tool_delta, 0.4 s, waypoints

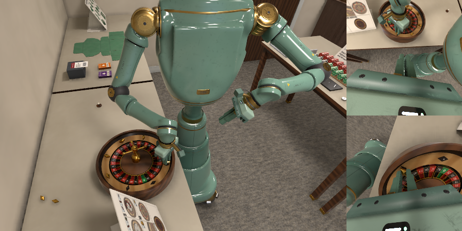R -8 828 587, 0 100 1, -56 0 -83, 13. L 215 617 634, -66 75 1, 3 0 100, 4. Base. Camera 1754, 2 68 73, 100 -3 0

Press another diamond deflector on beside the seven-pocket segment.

R500499502499500500487 L500500500500500500503 B500500500
